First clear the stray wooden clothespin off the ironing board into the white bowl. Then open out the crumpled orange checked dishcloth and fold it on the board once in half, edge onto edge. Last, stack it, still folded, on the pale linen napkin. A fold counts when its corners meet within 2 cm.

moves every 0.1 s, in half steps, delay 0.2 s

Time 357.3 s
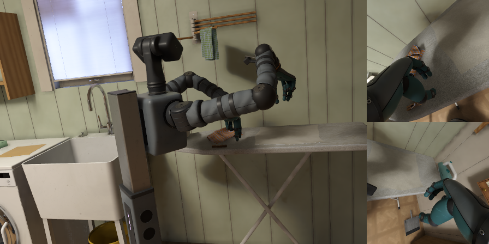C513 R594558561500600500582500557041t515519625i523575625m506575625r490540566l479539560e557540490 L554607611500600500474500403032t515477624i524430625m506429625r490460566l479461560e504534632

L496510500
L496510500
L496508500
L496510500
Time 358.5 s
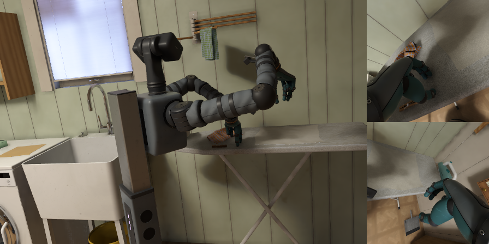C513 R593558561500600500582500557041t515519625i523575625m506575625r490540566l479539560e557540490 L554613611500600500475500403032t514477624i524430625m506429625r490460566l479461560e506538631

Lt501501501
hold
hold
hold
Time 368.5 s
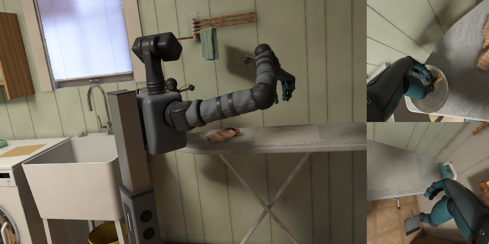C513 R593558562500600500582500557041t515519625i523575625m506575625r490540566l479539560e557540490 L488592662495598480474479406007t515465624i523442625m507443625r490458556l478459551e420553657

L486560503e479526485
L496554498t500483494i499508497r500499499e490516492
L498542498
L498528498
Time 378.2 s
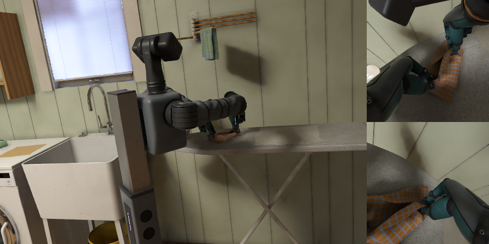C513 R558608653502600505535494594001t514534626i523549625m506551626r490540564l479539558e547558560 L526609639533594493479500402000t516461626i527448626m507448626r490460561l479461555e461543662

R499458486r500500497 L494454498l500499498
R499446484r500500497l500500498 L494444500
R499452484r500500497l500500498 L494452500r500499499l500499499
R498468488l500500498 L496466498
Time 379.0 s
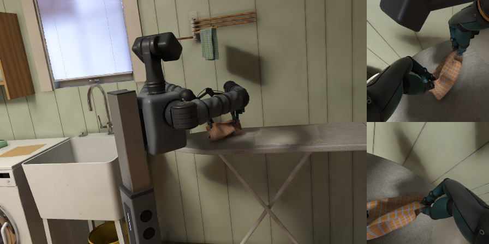C513 R559595650502600505535494594001t514534626i523549625m506551627r490540558l479540552e550551557 L525595640533594493479500402000t516461626i526448626m507448626r490458556l478459551e455538662

Li495510496
Rr500501499l500501499
R500494494r500501499 L498494498500502500500
R500484490 L498484500500508502500
R497468484500502500500r500501499 L496468502502514506500
R497450476 L496450504502522510500
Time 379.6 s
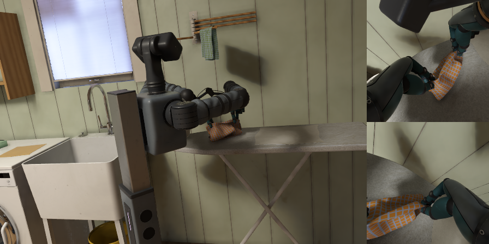C513 R559595649502600505535494594001t514534626i523549625m506551627r490542556l478542551e550551556 L525595640533594492478500402000t516461626i525448626m507448626r490457556l478458551e455538662

R499438470498502500500 L496438506504528512500
R499432468498504502500 L494432506506530512500
R495434466498504502500 L492434506506532512500e472486493
R491440462498504500500 L492438504506532512500e476484493
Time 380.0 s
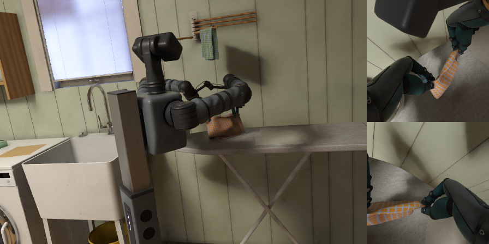C513 R559585645503600504536495593001t514534626i523549625m506551627r490543556l478542551e552546553 L525585642526596490463500407000t516461626i525448626m507448626r490457556l478458551e448536662

R486448458496506500500 L492444500506532510500
R480452455496508502500 L492452498508532510500
R478454453498508502500 L490456498508532510500
R478456453498508502500 L488456498508534508500
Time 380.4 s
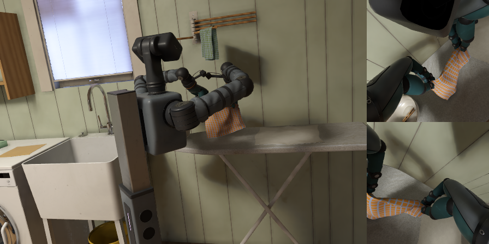C513 R557571637502600503540497592001t514534626i523549625m506551627r490543556l478542551e553538548 L523571643515598489442500419000t516461626i525448626m507448626r490457556l478458551e442533660

R470462447496508502500 L486462493508534508500
R460470441496508500500 L481468487508532508500
R452478436498510500500 L475476481508530506500
R443484430500512502500 L471484477508530506500
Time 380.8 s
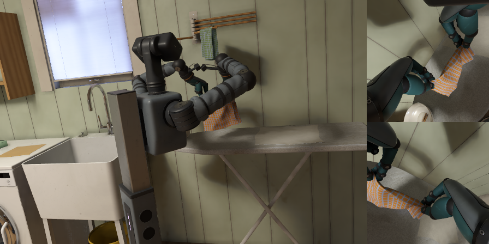C513 R551562627501600501545499589001t514534626i523549625m506551627r490543556l478542551e555532541 L520562643506600493423500436000t516461626i525447626m507448626r490457556l478458551e440532660

R450490438500510502500 L473490477508524506500
R464494455498506500500 L481494483506516504500
R481498475 L490498490504510502500
R496500488498502500500
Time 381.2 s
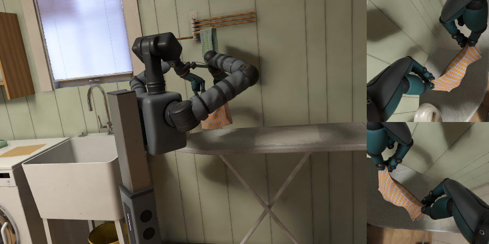C513 R540558614501600501552498585001t515534626i524550625m506550626r490543556l478542551e556527533 L515558639501600498411500454000t516461626i525447626m507448626r490457556l478458551e437532659

L498500500
hold
hold
hold
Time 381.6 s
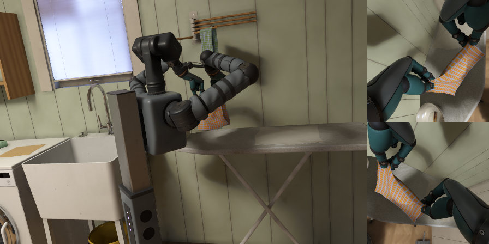C513 R537557611501600501553499585001t515534626i524550626m506550626r490543556l478542551e555526532 L513558638500600500409500458000t516461626i525447627m507448626r490457556l478458551e436533659

hold
hold
hold
hold
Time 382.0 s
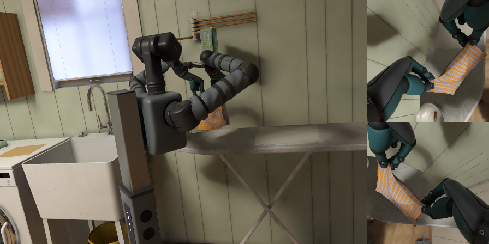C513 R537557611501600501554499584001t515534626i524550626m506550626r490543556l478542551e555526532 L513558638500600500409500458000t516461626i525447627m507448626r490457556l478458551e436533659

hold
hold
hold
hold
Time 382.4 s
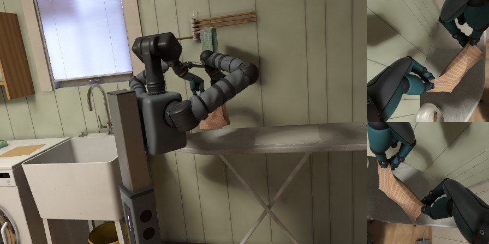C513 R537557611501600501554499584001t515534626i524550626m506550626r490543556l478542551e555526532 L513558638500600500409500458000t516461626i525447627m507448626r490457556l478458551e436533659

hold
hold
hold
hold
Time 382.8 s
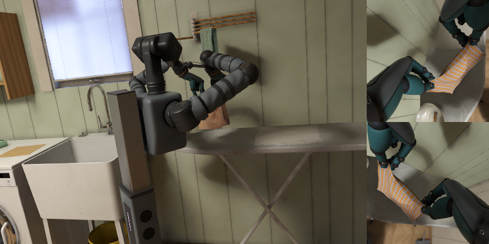C513 R537557611501600501553499584001t515534626i524550626m506550626r490543556l478542551e555526532 L513558638500600500409500458000t516461626i525447627m507448626r490457556l478458551e436533659

hold
hold
hold
hold
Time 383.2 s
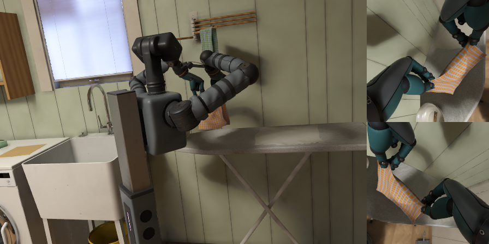C513 R537557611501600501553499584001t515534626i524550626m506550626r490543556l478542551e555526532 L513558638500600500409500458000t516461626i525447627m507448626r490457556l478458551e436533659

hold
hold
R496512498500502500500 L494510504500500500500
R490524500500504500500 L492522508500504500500
R482540505498506500500 L489540514500508500500
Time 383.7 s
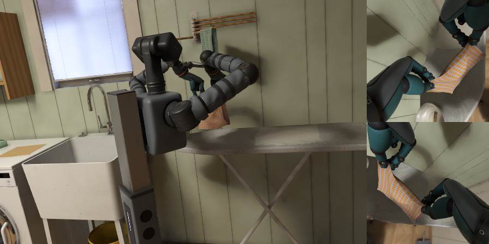C513 R537557611501600501553499584001t515534626i524550626m506550626r490543556l478542551e555526532 L513558638500600500409500458000t516461626i525447627m507448626r490457556l478458551e436533659

R476556507498508500500 L485556521500510500500
R476564511500510500500 L487564524500510502500
R482564513500510500500 L493564526502510502500
R503560516500506500500 L509558526502508500500
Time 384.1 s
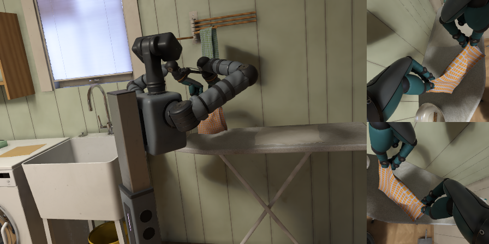C513 R533566613500600500557500582001t515534626i524550626m506550626r490543556l478542551e555528536 L511566641501600499407500464000t516461626i525447627m507448626r490457556l478458551e431540660

R523552519500504500500 L523552527
R537546523 L535546529
R545544526 L543544530e524492507
R551544528 L547544532502500500500e534486507
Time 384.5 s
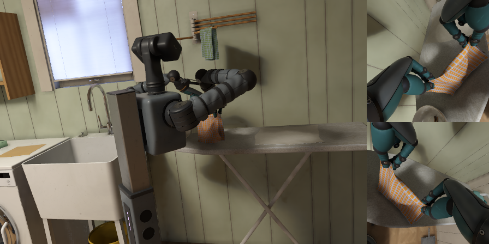C513 R533578617500600500562500578001t515534626i524550626m506550626r490543556l478542551e555533541 L513578647500600499405500469000t516461626i525447627m507448626r490457556l478458551e428546660

R553544530 L549542534
R551548528 L547546534
R549550528 L545550532
R549550526 L543550530
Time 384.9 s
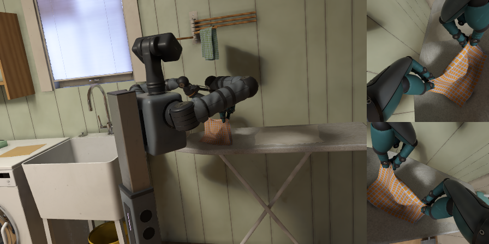C513 R544587624500600500562500578001t515534626i524550626m506550626r490543556l478542551e556540543 L524588654500600499405500470000t516461626i525447626m507448626r490457556l478458551e435544662

R547548524 L541550531
R543546522 L539546527
R539544521 L535542525
R535540517 L531540523
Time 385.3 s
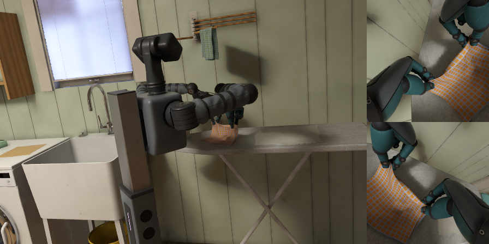C513 R554598631500600500562500578001t515534626i524550626m506550626r490543556l478542551e556546546 L534598661500600499405500470000t516461626i525447626m507448626r490457556l478458551e445544663

R531536515 L527536519
R524528509 L519526513
R516518503 L510518510
Rt501512496i499499499m500499497r500499502l500499501 Lt500490496i498505498m499502497r500501502l500501501
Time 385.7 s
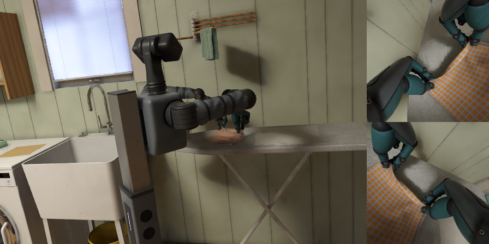C513 R562606637500600500562500578001t515534626i524550626m506550626r490543556l478542551e555552549 L542607666500600499405500470000t516461626i525447626m507448626r490457556l478458551e453545664

R504504496t501499498i501511501m500511499r500499504l501499503 L498504500t499504499i499493500m499491499r500502507l501502505
Rt500490499i501518500m500517500r500498508l501498507 Lt499515499i500485499m499483499r500502506l501503506
Rt499487499i500517499m500518500r500499505l500499505 Lt499517499i499483500m499483500l501501506
Ri499512499m500511500 Li499488499m500490500r500500502l500500504
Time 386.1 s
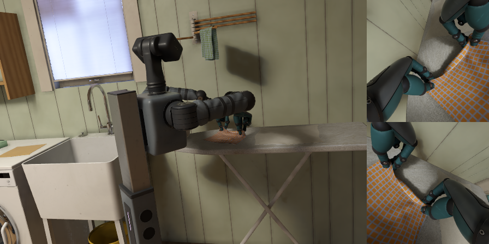C513 R564608638500600500562500578003t516535625i524554627m507554625r490542558l478541552e554553550 L544609667500600500405500470001t516461625i525445626m507445625r490458558l478460552e454546664

Rt500496500m500504500r500500502l500500502 Lt500505499r500500502
Ri500501499 Lt500501500i500499499r500500502l500500502
Rr500500502 Lr500500502
Ri500499500r500500502l500500501 Lr500500502
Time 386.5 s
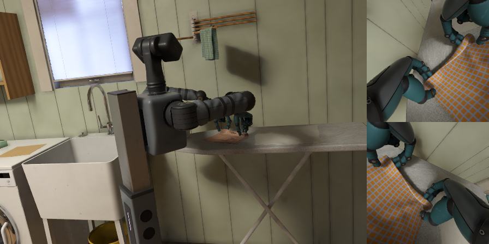C513 R564609637500600500562500578033t515523624i523571626m507571625r490541563l478540557e554553550 L544609668500600500405500469032t515477624i524430625m506429625r490459563l478461559e454546664

hold
hold
Rl501500501
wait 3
R498496496t500498500i500503500m500503500 L498496498t500503500i500497500m500497500
R498486496t500497500 L498486496
R498470494 L496470496e502484498
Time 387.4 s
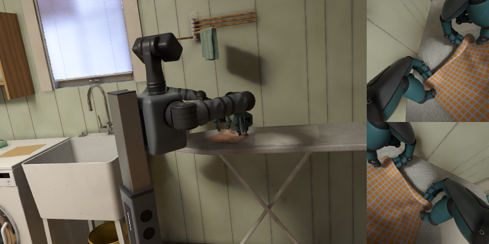C513 R564609638500600500562500578032t515523624i523570625m507570626r490541566l479539560e554553550 L544609667500600500405500469033t515477624i524429625m507429625r490459566l478461560e454546664

R496448490 L494446494
R489432486 L488430490
R477430475 L471430479500496500500
R463442461 L453442464500492500500
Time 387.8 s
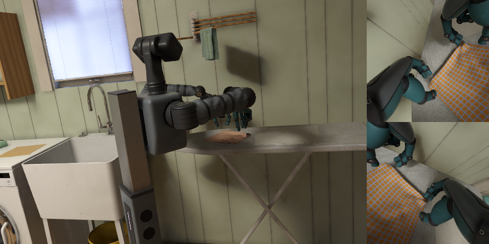C513 R563600637501600500562500578038t515520624i523573625m507573626r490541566l479539560e555550549 L543600667500600500405500469038t515480624i524426625m507427625r490459566l478461560e453543663

R448462448 L436460450500490500500
R440480436 L426478439500490502500
R440498434 L424498437500488502500
R444510440 L428510441500488502500
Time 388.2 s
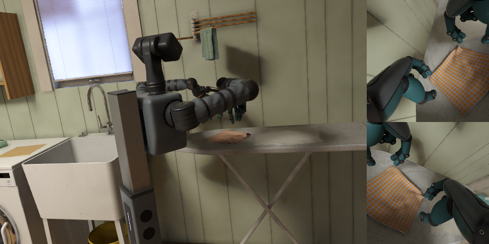C513 R554589628501600500562499578038t515520624i523573625m507573626r490541566l479539560e557542543 L531589659501600500407501464038t515480624i524426625m507426625r490459566l478461560e443542663

R456514454 L446512454498492500500
R473510469 L465510469498496500500
R485506485 L483506485500498502500
hold
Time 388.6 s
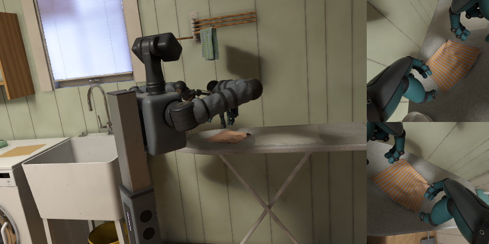C513 R543591616501600501562499578038t515520624i523573625m507573626r490541566l479539560e559541536 L518591648501600500410501457038t515480624i524426625m507426625r490459566l478461560e432546661

L500500496
hold
hold
hold
L498498496
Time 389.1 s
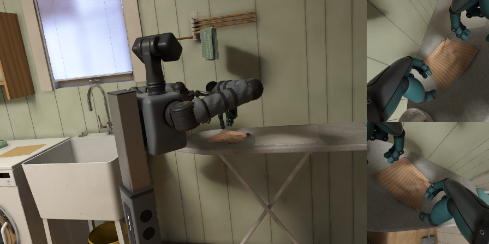C513 R542591615500600500562500578038t515520624i523573625m507573626r490541566l479539560e559541536 L516592647500600500410500456038t515480624i524426625m507426625r490459566l478461560e431547661

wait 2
R504512502 L504512498500498500500
R510530508 L508530502500494500500e512496504
R519548513 L514548505500492500500e520496505
R523558517 L520558509500490500500e532500507
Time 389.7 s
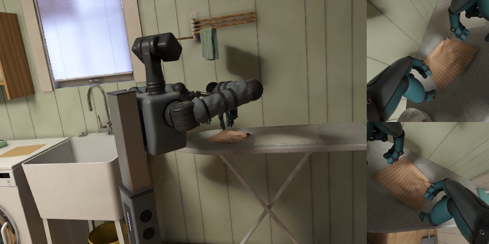C513 R543593616500600500562500578038t515520624i523573625m507573626r490541566l479539560e559541536 L517594647500600500411500455038t515480624i524426625m507426625r490459566l478461560e432547661

R523562517 L518562507500490500500e536506507
R519556515 L514558505500490500500e530506507
R510542508 L508544502
R502530502 L504530498
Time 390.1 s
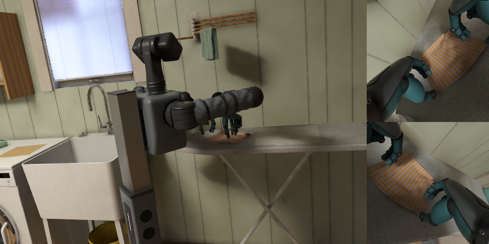C513 R548606620500600500562500578038t515520624i523573625m507573626r490541566l479539560e559548538 L521607649500600499414499449038t515480624i524426625m507426625r490459566l478461560e437547663

R500520498 L500520498
R500514496 L498512498
L498506498
hold
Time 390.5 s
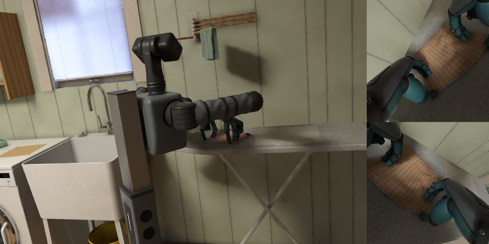C513 R549613621500600500562500578038t515520624i523573625m507573626r490541566l479539560e559553540 L522613649500600499415500448038t515480624i524427625m507427625r490459566l478461560e441548663

Li500500501
Rt500504500i500497500m500497500 Lt500497500i500502501m500501501
Rt500506500i500495500m500495500 Lt500495500i500504500m500504501
Li500506500
Rt500505500i500495500m500495500 Lt500496500i500506500m500505500
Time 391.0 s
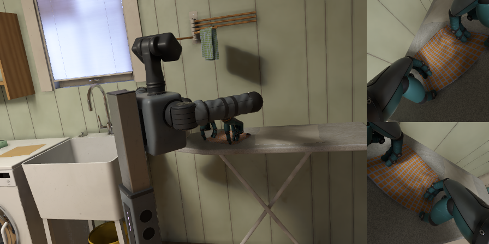C513 R549613621501600500562499578035t515522624i523572625m507572625r490541566l479539560e559553540 L522613649501600500415500448036t515479624i524428626m507428625r490459566l478461560e441548663

Rt500504500i500495500m499495500 Lt500496500i500506500m500505500
Rt500504500i500495500m499495500 Lt500496500i500507500m500505500
Rt500505500i500494500m500495500 Lt500496500i499507499m500505500
Ri500494500m500495500 Lt500496500i499508499m500505500
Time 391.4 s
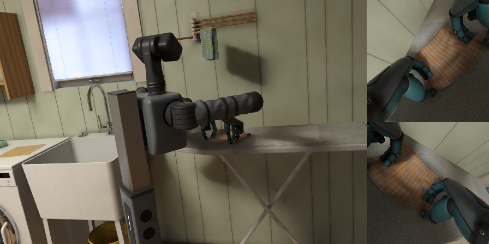C513 R549613622501600500562499578024t515528624i524566626m506567625r490541566l479539560e559553540 L523613650501600500415501448026t515474624i524433626m507432625r490459566l478461560e441548663

Rt500505500i500494500m500495500 Lt500495500i499508499m500505500
Rt500505500i500493500m500494500 L494506496500500502500m500505500
Rt500505500i500493500m500494500 Lt500495500i500505500m499500500
Rt500505500i500492499m500494500 Lt499494500i500505500
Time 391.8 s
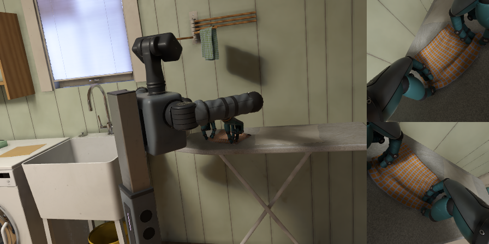C513 R549613621501600500562499578013t515533625i524560626m506561626r490541566l479539560e559553540 L523613650501600500415501448017t516471625i523441625m507436626r490459566l478461560e441548663

Rt500506500i500492499m500494500 L496506496t499493499i500505500
Rt500506500i500493499m500494500 Li500506500
Rt500507499i500494498m500494499 Lt500498499i500507499m500501500
Rt500506499m500493499 Li500508498
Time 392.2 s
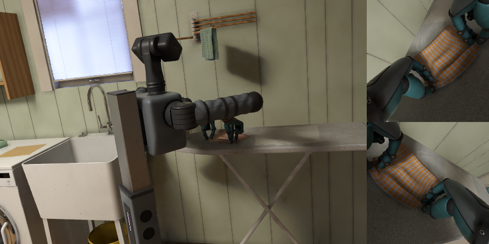C513 R549613621501600500562499578001t515537625i524552626m506555626r490541566l479539560e559553540 L522613649501600500415501448013t515468625i524445626m506434626r490459566l478461560e441548663

Rt500507498i498497499m500497498 Lt500494498i499504498m500502499
R498504496t501512496i497495498m499495497r500500499l500500499 Lt501488497i498504498m500504498r500500498l501500498
Rt502517494i497492497m499493496r500500497l500500497 Lt501484496i498505498m500506498r500500497
Rt502518494 Ll501500497
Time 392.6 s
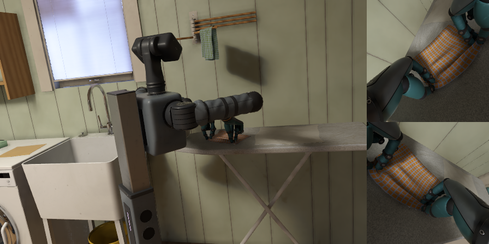C513 R549613622501600500562500578000t515537626i525551626m507552626r490541566l479539560e559553540 L522613649501600500415501448008t515467624i524450625m506436625r490459566l478461560e441548663

Rr500500497l501500497 Lr500500497l501500497
Ri497492497r500500497l501500498 Lm500506498r500500497
Rl500500498 Li498507497l500500498
Rr499500497l500500498 Lt501487495r500500497l500500498
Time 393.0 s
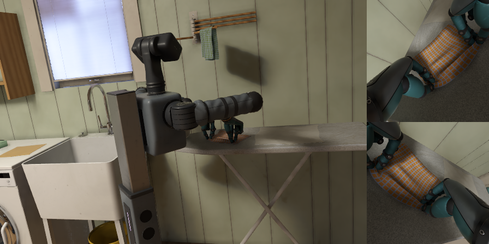C513 R549613621501600500562500578000t515538625i525550626m507552626r491540562l479539556e559553540 L522613649500600500415500448005t515464624i524450626m506436625r490459562l479461556e441548663

Rl500500498 Ll500500498
Rr500501497l500501498 Lr500499497l500499498
Rr500501497l500501498 Ll500499498
Rl500501498
Rr500501498 Lt502487496r500499499l500499499
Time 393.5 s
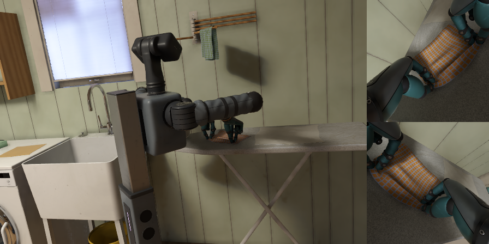C513 R549613621500600500562500578000t514538625i524550626m507552626r490540559l479540553e559553540 L522613649500600500415500448004t515463624i524451625m506437625r490459558l479461553e441548663

R500502496l500501499 L496502498l500499499
R500500496r500502499 Lr499499499
Lr499499499l500499499
R498498496 L498500496
hold
L498500498
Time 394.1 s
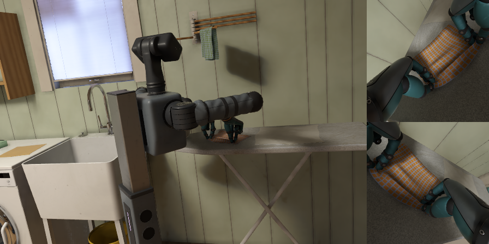C513 R549613621500600500562500578000t515538625i524550626m507552626r490543556l478542551e559553540 L522613649500600500415500448003t515462624i525450625m506438624r490458556l478458551e441548663

R500498498
R500496498 L498498498
R498490498 L498492496
R498484498 L498484498
R502482498 L500482500
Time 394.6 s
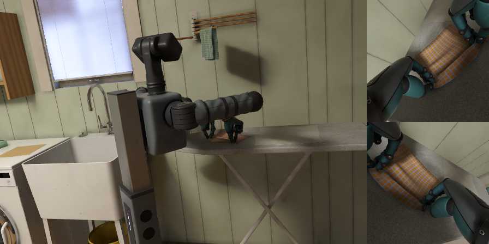C513 R549612621500600500562500578000t515538625i524550626m507552626r490543556l478542551e559553540 L522612649500600500415500448001t515461623i525450625m506441623r490457556l478458551e441548663

R504480500 L504480502
R508474506 L508474506
R510470510 L510468508
R508474508 L508472506
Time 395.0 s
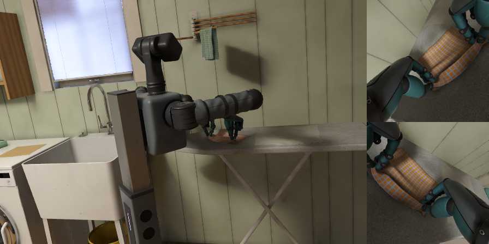C513 R550608622500600500562500578000t515539625i524550626m507552626r490543556l478542551e559551539 L523608650500600500415500448000t514461623i525450625m506441623r490457556l478458551e440547663

R506480502 L506480504
R502488500
R500496498 L500496498
hold
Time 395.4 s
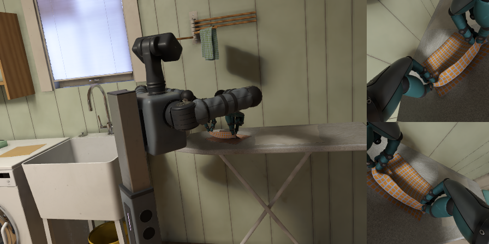C513 R552603624500600500562500578000t515539625i524550626m507552626r490543556l478542551e559548540 L525603652500600500415500448000t514461623i525450625m506441623r490457556l478458551e441546663

hold
hold
hold
hold
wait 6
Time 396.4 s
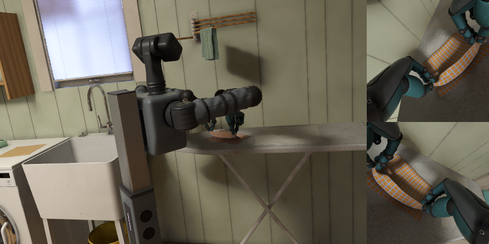C513 R552603624500600500562500578000t514539625i524550626m507552626r490543556l478542551e559548540 L525603652500600500415500448000t514461623i525450625m506441623r490457556l478458551e441545663

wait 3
R508490504 L508490504
R520478511 L520478511
R535462523 L535462523500502500500e528476499
R547452532 L547450534500504500500
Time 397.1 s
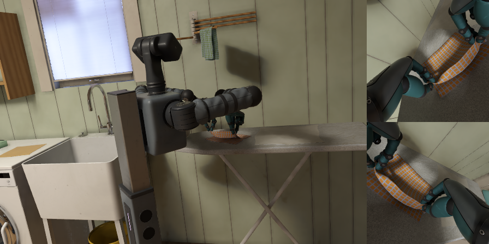C513 R553602624500600500562500578000t514539625i524550626m507552626r490543556l478542551e559547540 L525602653500600500415500448000t514461623i525450625m506441623r490457556l478458551e441545663

R555448538504500498500 L556446542502504498500
R560450542508498494500 L560450546502504496500
R560462544516498487500 L562462550504504492500
R558478546523500481500 L562478552506504490500
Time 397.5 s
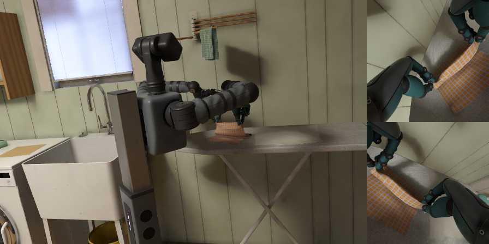C513 R563593632501600501562499578000t514539625i524550626m507552626r490543556l478542551e556544544 L536593660500600500414500449000t514461623i525450625m506441623r490457556l478458551e448540663

R558500546527500479500 L562498552508504488500e546502496
R558518544529500479500 L560518552508504488500e548510496
R552536542527498479500 L558536550508504488500e548522496
R547550538525498479500 L554548546508504488500e550526494
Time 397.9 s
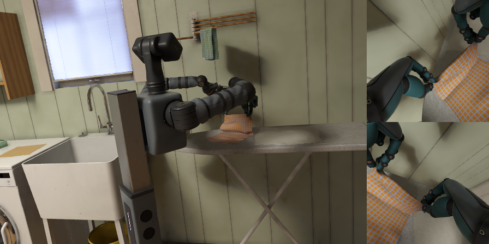C513 R577587644512598515560480577000t514539625i524550626m507552626r490543556l478542551e555546549 L550588673507600503412507452000t514461623i525450625m506441623r490457556l478458551e458539662

R541554535521500483500 L546550542508504490500
R537552533516500487500 L539548537506502492500
R533548529512498492500 L535548531504502494500
R527544525510498494500 L531544527504502494500
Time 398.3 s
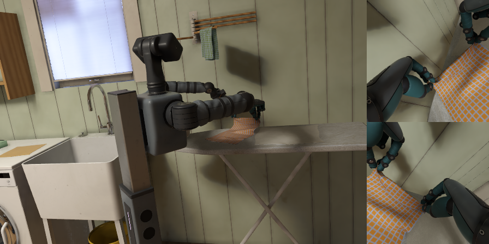C513 R589597654525591532555459572000t514539625i524550626m507552626r490543556l478542551e552556553 L563597684514599507412516456000t514461623i525450625m506441623r490457556l478458551e468543661

R519534517508500494500 L523532517
R510520508506500496500 L512520510
R502506498504500498500 L504508502
R496500492
